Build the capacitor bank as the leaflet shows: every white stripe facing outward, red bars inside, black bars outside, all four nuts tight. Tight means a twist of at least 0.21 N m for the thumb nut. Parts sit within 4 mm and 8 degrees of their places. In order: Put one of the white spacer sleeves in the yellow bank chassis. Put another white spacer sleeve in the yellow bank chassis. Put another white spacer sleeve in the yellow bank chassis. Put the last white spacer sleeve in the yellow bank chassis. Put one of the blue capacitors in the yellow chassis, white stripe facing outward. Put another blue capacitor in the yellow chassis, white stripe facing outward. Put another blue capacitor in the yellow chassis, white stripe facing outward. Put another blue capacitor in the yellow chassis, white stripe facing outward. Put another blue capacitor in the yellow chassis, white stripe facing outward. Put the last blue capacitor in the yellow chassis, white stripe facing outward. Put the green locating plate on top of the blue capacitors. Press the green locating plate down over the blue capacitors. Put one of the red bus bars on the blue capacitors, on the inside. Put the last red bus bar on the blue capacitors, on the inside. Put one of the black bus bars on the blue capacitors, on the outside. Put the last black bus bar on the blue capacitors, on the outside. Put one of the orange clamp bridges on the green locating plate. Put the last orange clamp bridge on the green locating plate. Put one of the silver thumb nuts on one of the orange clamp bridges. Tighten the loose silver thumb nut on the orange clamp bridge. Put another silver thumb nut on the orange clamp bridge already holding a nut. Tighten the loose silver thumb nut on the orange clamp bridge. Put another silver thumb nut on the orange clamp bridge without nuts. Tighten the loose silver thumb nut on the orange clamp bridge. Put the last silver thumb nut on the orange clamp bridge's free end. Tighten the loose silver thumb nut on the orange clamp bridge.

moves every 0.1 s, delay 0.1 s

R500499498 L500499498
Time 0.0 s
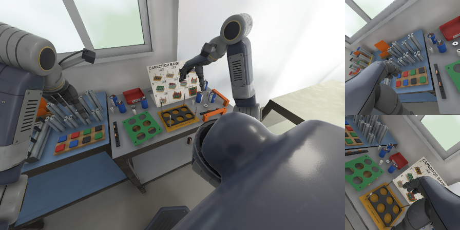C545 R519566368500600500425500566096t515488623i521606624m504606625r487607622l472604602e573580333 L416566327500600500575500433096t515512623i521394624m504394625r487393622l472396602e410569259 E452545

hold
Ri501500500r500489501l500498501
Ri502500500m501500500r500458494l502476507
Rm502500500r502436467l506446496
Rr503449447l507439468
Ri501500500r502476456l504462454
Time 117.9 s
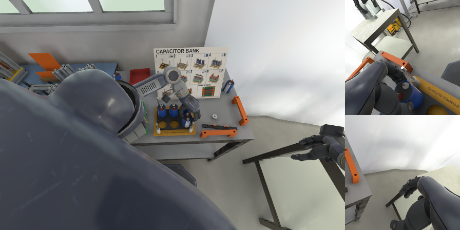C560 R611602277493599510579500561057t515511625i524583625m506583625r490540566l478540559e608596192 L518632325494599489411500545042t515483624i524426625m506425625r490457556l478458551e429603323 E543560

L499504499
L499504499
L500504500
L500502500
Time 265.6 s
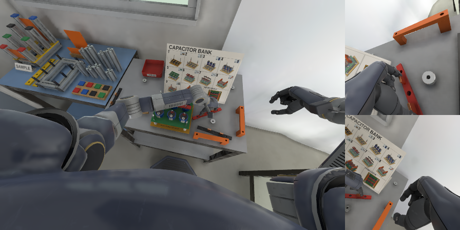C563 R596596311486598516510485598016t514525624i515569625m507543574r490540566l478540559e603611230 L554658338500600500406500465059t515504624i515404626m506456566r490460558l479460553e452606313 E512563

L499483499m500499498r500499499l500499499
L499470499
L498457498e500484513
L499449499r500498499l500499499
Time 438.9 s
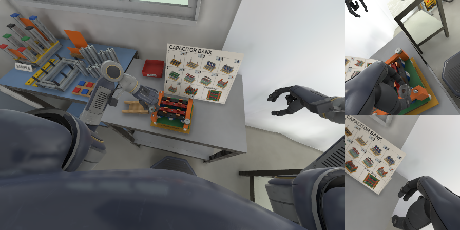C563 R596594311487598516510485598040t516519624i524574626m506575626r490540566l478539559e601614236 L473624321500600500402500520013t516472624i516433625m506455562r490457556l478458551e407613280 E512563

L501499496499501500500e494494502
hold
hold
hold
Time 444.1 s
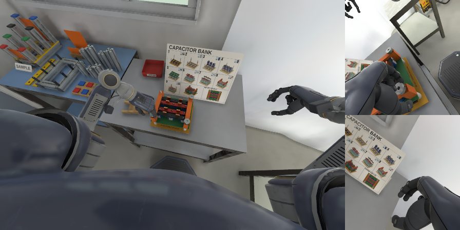C563 R596594311487598516510485598040t516519624i524574626m506575626r490540566l478539559e600614236 L467630317500600500402500521025t516480624i515422626m506457574r490460566l479461559e402612270 E512563

L492500500i501509499
L493500501i500508499
L493500503
L495500504
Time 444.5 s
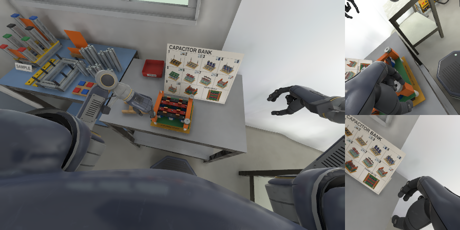C563 R596594311487598516510485598040t516519624i524574626m506575626r490540566l478539559e601614237 L465630317500600500402500521021t516480624i516431625m506457574r490460566l479461559e402612270 E512563

L497500504i499500500
L498500505i499499500
L499500506i498497500
L500500507i498496500
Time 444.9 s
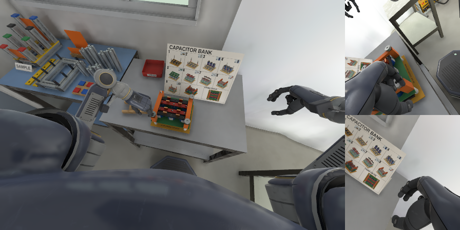C563 R596594311487598516510485598040t516519624i524574626m506575626r490540566l478539559e601614237 L463630319500600500402500521020t516480625i516433625m506457574r490460566l479461559e401611271 E512563

L501500507i498494501
L502499506i498492501
L504500505i497490501
L506500505i497489501
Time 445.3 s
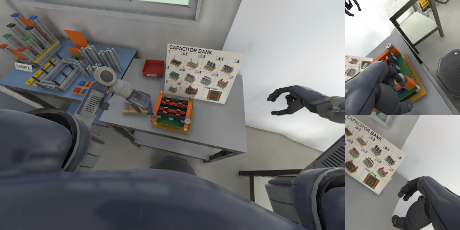C563 R596594311487598516510485598040t516519624i524574626m506575626r490540566l478539559e601614237 L463630322500600500402500521020t516480625i516434624m506457574r490460566l479461559e401610273 E512563

L506500504i497487501
L507501503i497485502
L509501502i498483502
L509501501i498481502
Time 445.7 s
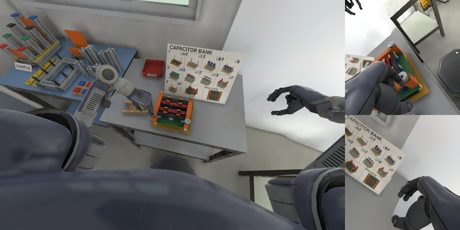C563 R596594311487598516510485598040t516519624i524574626m506575626r490540566l478539559e601614236 L465630324500600500402500521019t516480625i515435624m506457574r490460566l479461559e402610275 E512563

L510501499i498480502
L510501497i498479501
L501499498500500500500i498478501
Li499481500
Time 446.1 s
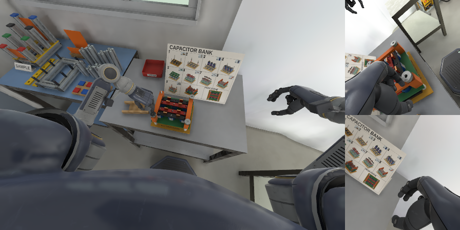C564 R596594310487598516510485598040t516519624i524574626m506575626r490540566l478539559e601614236 L466630325500600500402500520025t516480625i513424626m506457574r490460566l479461559e402610276 E512563

Li501492500
Li502498500
Li502503500
Li503506500
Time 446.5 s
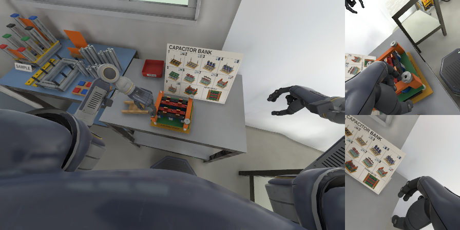C563 R596594311487598516510485598040t516519624i524574626m506575626r490540566l478539559e601614236 L465630325500600500402500519030t516480624i513413625m506457574r490460566l479461559e402610276 E512563

Li503508500
Li503510500
Li503512500
Li503513500
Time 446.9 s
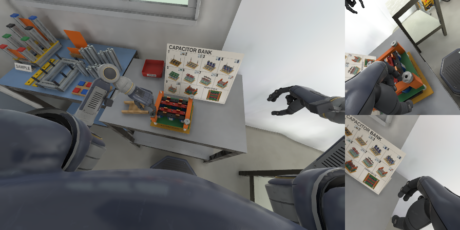C563 R596594310487598516510485598040t516519624i524574626m506575626r490540566l478539559e600614236 L465630325500600501402500519029t516480624i514416625m506457574r490460566l479461559e401610276 E512563

Li503514500
Li503514499
Li503512499
hold
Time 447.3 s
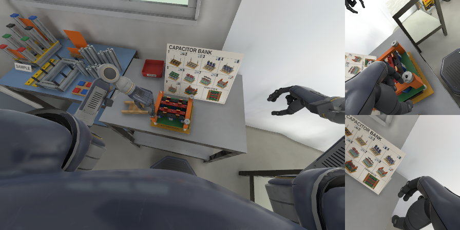C564 R596594310487598516510485598040t516519624i524574626m506575626r490540566l478539559e600614236 L465630325500600501402500519023t516480625i515428625m506457574r490460566l479461559e402610276 E512563

hold
hold
Li501500500
Li501499500
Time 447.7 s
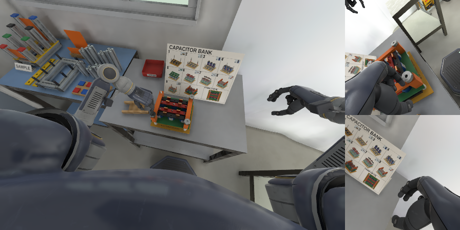C564 R596594310487598516510485598040t516519624i524574626m506575626r490540566l478539559e600614236 L465630325500600501402500519020t516480625i516432625m506457574r490460566l479461559e402610276 E512563

Li501497500
L502500497i501496501
L505500497i501495501
L507500497i500494501
L507500496i500491501
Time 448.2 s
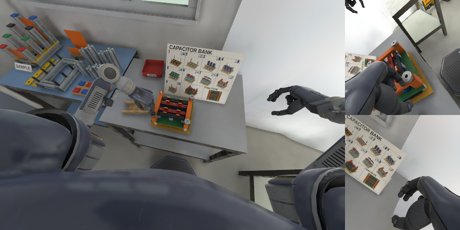C563 R596594310487598516510485598040t516519624i524574626m506575626r490540566l478539559e601614236 L467630326500600501402500519020t516480625i516434624m506457574r490460566l479461559e402610277 E512563

L507500494i499489501
L507500493t499500500i499488502
L507500491i500487502
L505500490i500489501
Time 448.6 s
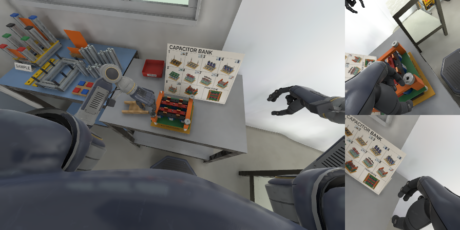C564 R596594310487598516510485598040t516519624i524574626m506575626r490540566l478539559e601614236 L468630325500600501402500519023t515480625i515427625m506457574r490460566l479461559e403611276 E512563

L503500490i501494500
L501500491i501499500
L499500493i501503500
L498500494i501505500
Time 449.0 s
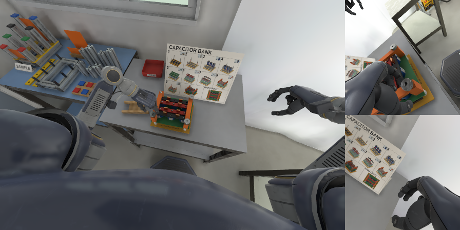C563 R596594311487598516510485598040t516519624i524574626m506575626r490540566l478539559e600614236 L469630322500600501402500520028t515480624i515418626m506457574r490460566l479461559e403612275 E512563

L497500494i501507500
L496500493i501508500
L495500493i501510499
L494500494i501511499
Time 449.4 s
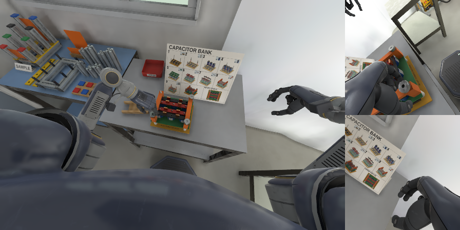C563 R596594311487598516510485598040t516519624i524574626m506575626r490540566l478539559e600614236 L468630319500600500402500520028t515480624i515418626m506457574r490460566l479461559e403612273 E512563

L493500495i501513499
L492500496i501514499
L492500498i501515498
L491500499i501515498
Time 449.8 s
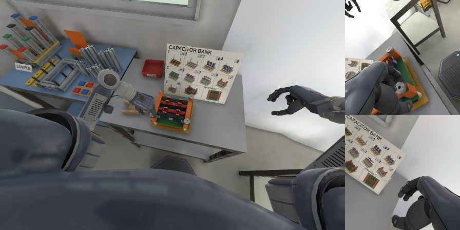C563 R596594311487598516510485598040t516519624i524574626m506575626r490540566l478539559e600614237 L467630318500600500402500521026t515480625i516421626m506457574r490460566l479461559e403613271 E512563

L491500501i500514498
L492499503
L493499504
L494500504i499501500
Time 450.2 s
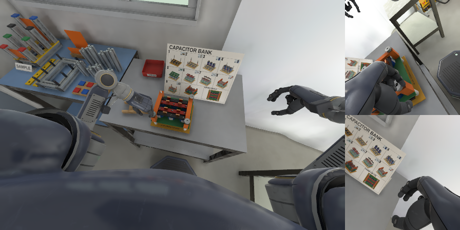C563 R596594311487598516510485598040t516519624i524574626m506575626r490540566l478539559e601614237 L464630318500600500402500520019t515480625i516435624m506457574r490460566l479461559e402612270 E512563

L496500503i499494501
L497499503i499492501
L498499504i499493501
L499500505i499493501
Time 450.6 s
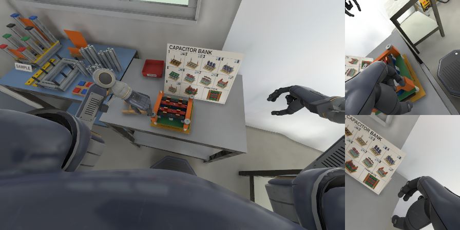C563 R596594311487598516510485598040t516519624i524574626m506575626r490540566l478539559e601614236 L462630320500600500402500520021t515480625i516431625m506457574r490460566l479461559e402612270 E512563

L500500506i499493501
L502500506i499492501
L503499505
L504500504i498491500
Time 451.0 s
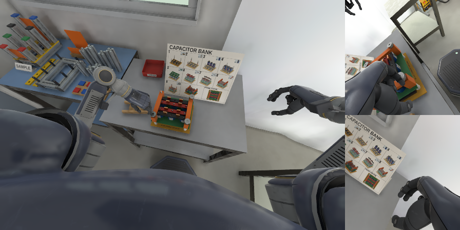C563 R596594311487598516510485598040t516519624i524574626m506575626r490540566l478539559e601614236 L462630322500600500402500520021t515480625i516430625m506457574r490460566l479461559e402611273 E512563

L505500504
L506500504i498489501
L507500503i498488501
L508500502i498487501
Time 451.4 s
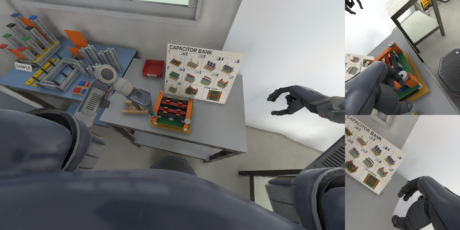C563 R596594311487598516510485598040t516519624i524574626m506575626r490540566l478539559e601614236 L464630324500600500402500520021t515480625i516431625m506457574r490460566l479461559e402610275 E512563

L509500501i498486501
L509499499i498486501
L509500497i499487501
L508500496
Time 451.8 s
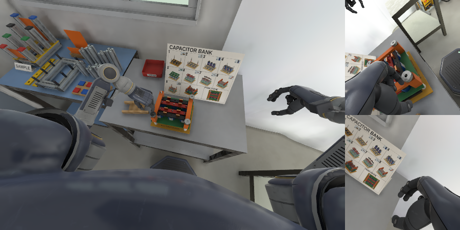C564 R596594310487598516510485598040t516519624i524574626m506575626r490540566l478539559e601614236 L466630325500600500402500519025t515480625i513423626m506457574r490460566l479461559e403610276 E512563

L507500496i501495500
L505500495i501500500e499498501
L504500495i501507500
L502500495i501509500
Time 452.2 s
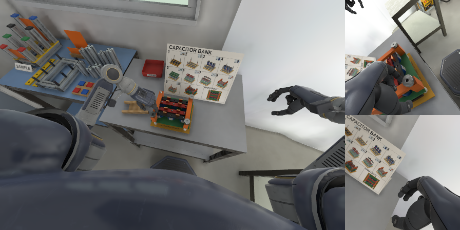C563 R596594311487598516510485598040t516519624i524574626m506575626r490540566l478539559e600614236 L468631324500600500402500520028t515480624i514417626m506457574r490460566l479461559e402610277 E512563

L502500495i501509500
L501499494i501508499
L499499492i502508499
L497500491
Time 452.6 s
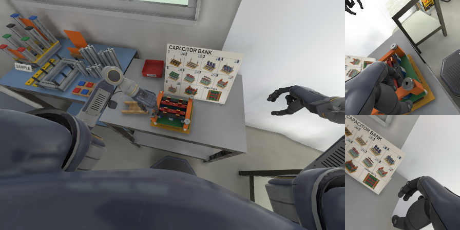C564 R596595310487598516510485598040t516519624i524574626m506575626r490540566l478539559e600614236 L470631322500600500402500520026t515480625i513422626m506457574r490460566l479461559e403611275 E512563

L496500492i502508499
L495499492i502510499
L494499493i502511499
L493500494i503512499
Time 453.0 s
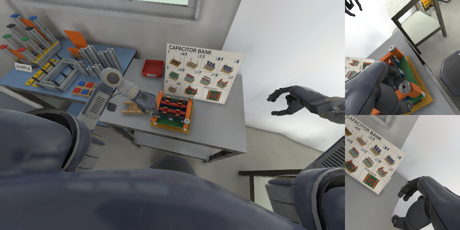C563 R596595310487598516510485598040t516519624i524574626m506575626r490540566l478539559e600614236 L469630320500600500402500520026t515480625i514421626m506457574r490460566l479461559e403612273 E512563

L492500495i502513498
L491500497i502514498
L491500498i501514498
L491500499i500514498
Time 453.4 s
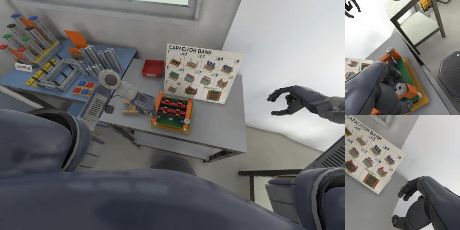C563 R596595311487598516510485598040t516519624i524574626m506575626r490540566l478539559e600614237 L467631318500600500402500520025t515480625i517423626m506457574r490460566l479461559e402613271 E512563

L492500500i500513498
Li499509498
L498500502i499503499
Li498498500
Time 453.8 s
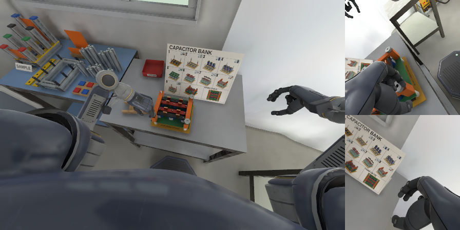C563 R596594311487598516510485598040t516519624i524574626m506575626r490540566l478539559e601614237 L466631317500600500402500520018t515480625i517436624m506457574r490460566l479461559e403613270 E512563

Li498496501
L498500501i497494501
L496500501i497493502
L494500502i497492501
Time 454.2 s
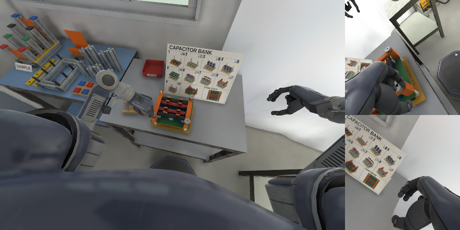C563 R596594311487598516510485598040t516519624i524574626m506575626r490540566l478539559e601614237 L465631317500600500402500521019t515480625i516434624m506457574r490460566l479461559e402612270 E512563

L495500503i497492501
L496500505i498493501
L496500507i498494501
L497501508i498495500
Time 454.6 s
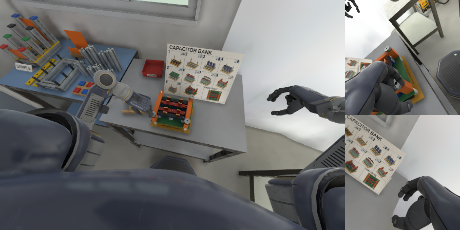C563 R596594311487598516510485598040t516519624i524574626m506575626r490540566l478539559e601614237 L463630318500600500402500521023t515480624i516427626m506457574r490460566l479461559e402612270 E512563

L498501509
L499501510i496496499
L502501510i496494500
L503500508i496492500
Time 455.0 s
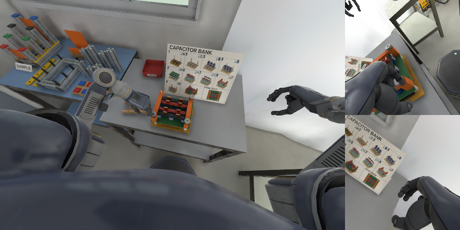C563 R596594311487598516510485598040t516519624i524574626m506575626r490540566l478539559e601614237 L462631321500600500402500521022t515480624i515430625m506457574r490460566l479461559e402611272 E512563

L504500506i497491501
L505500504i498490501
L506500504i498489501
L507500504i498487501
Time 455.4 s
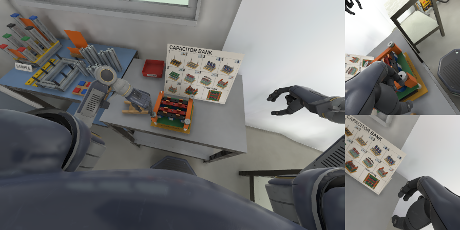C563 R596594311487598516510485598040t516519624i524574626m506575626r490540566l478539559e601614236 L463631323500600500402500520021t515480625i515431625m506457574r490460566l479461559e402611274 E512563

L508500503i498486501
L508500501i498485501
L508500499
L508500498i499486501
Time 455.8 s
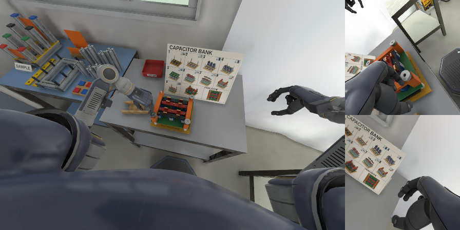C564 R596594310487598516510485598040t516519624i524574626m506575626r490540566l478539559e601614236 L465631325500600500402500520024t515480625i514425625m506457574r490460566l479461559e402610276 E512563

L508500496
L507500496i501494500
L506499496i502500500
L505499496i501507500
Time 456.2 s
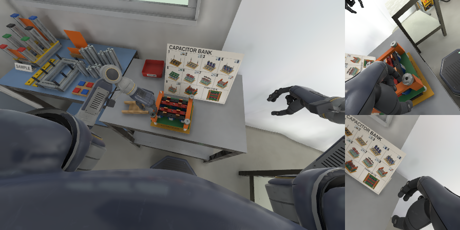C563 R596594311487598516510485598040t516519624i524574626m506575626r490540566l478539559e600614236 L468631325500600500402500520029t515480624i514416626m506457574r490460566l479461559e403611277 E512563

L504500496i501509500
L502500495i501509500
L500500494i501507499
L499500493i501507499
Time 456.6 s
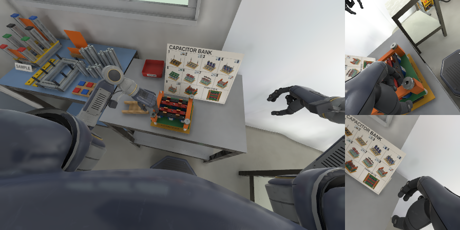C563 R596595311487598516510485598040t516519624i524574626m506575626r490540566l478539559e600614236 L470631323500600500402500520026t515480624i514422626m506457574r490460566l479461559e403612276 E512563

L498500491
L497499491i502508499
L496499492i502509499
L495500493i502510499
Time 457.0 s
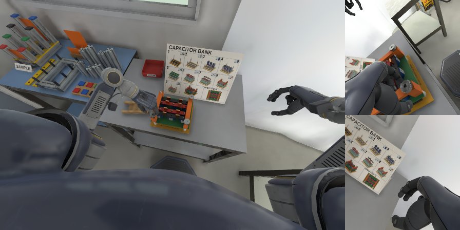C563 R596595310487598516510485598040t516519624i524574626m506575626r490540566l478539559e600614236 L470631321500600501402500520026t515480625i514421626m506457574r490460566l479461559e403613274 E512563

L493500494i502511499e496499495
L492500495i502512499
L492500496i502513499
L491500497i502514498
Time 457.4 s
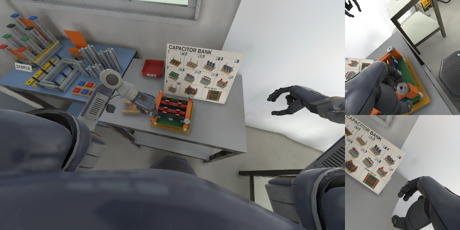C563 R596594311487598516510485598040t516519624i524574626m506575626r490540566l478539559e600614236 L468631318500600500402500520026t515480625i516422626m506457574r490460566l479461559e403612272 E512563

L491501498i501515498
L491501499
L491500501i500513498
L491500502i499508498
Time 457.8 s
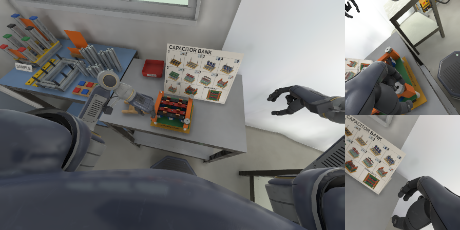C563 R596594311487598516510485598040t516519624i524574626m506575626r490540566l478539559e600614237 L466631317500600500402500521021t515480625i517431625m506457574r490460566l479461559e402613270 E512563

L492500503i499503499
L494500503i498497500
L496499502i499491502
L497499503i499491502
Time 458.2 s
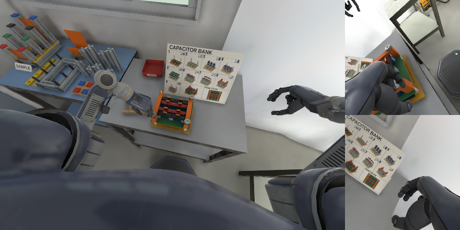C563 R596594311487598516510485598040t516519624i524574626m506575626r490540566l478539559e601614236 L463631318500600500402500520019t515480625i516434624m506457574r490460566l479461559e402612269 E512563

L498499504i499492501
L499500505i499492501
L500500506i498492501
L502500507i498491501
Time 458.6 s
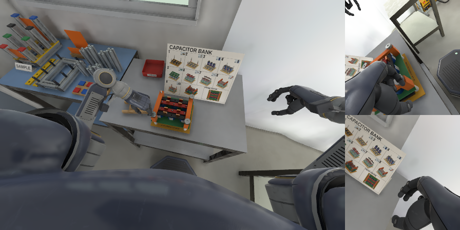C563 R596594311487598516510485598040t516519624i524574626m506575626r490540566l478539559e601614237 L463631320500600500402500520021t515480625i516431625m506457574r490460566l479461559e402611271 E512563

L503500507i498490501
L503500506
L505500504i498489500
L506501503i498488500
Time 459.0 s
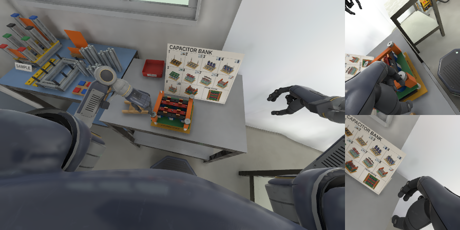C563 R596594311487598516510485598040t516519624i524574626m506575626r490540566l478539559e601614236 L463631323500600500402500520021t515480625i516431625m506457574r490460566l479461559e402611274 E512563

L506501503i497487500
L507500502i498486501
L508500501i498485501
L509500500
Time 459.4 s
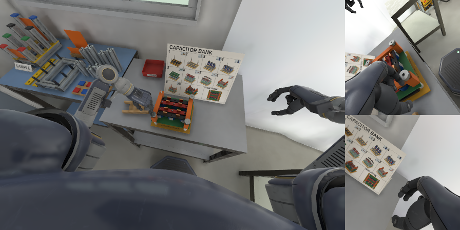C563 R596594311487598516510485598040t516519624i524574626m506575626r490540566l478539559e601614236 L464631325500600500402500520022t515480625i514429625m506457574r490460566l479461559e402610275 E512563

L509500498i499486501
L508500496i500490500
L507500496i501496500
L505499496i502504500
